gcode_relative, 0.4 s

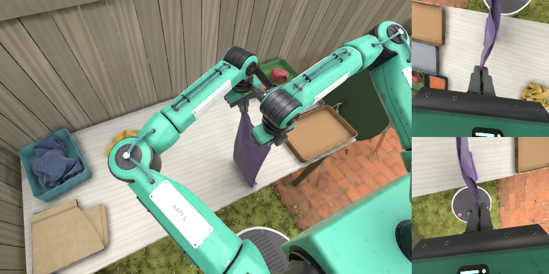R 410 6 470, 7 -21 -98, 0 -98 21, 3. L 558 9 470, -7 -21 -98, 0 98 -21, 3. Base. Camera 181 355 1067, 47 -25 -85, -44 -90 2

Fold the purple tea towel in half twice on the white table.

T1 G91 G1 X-0.8 Y31.0 Z-11.4 A-2.0 B0.2 C-0.1 S2.1
T2 G91 G1 X0.4 Y32.5 Z-11.2 A-2.0 B0.0 C0.0 S2.0
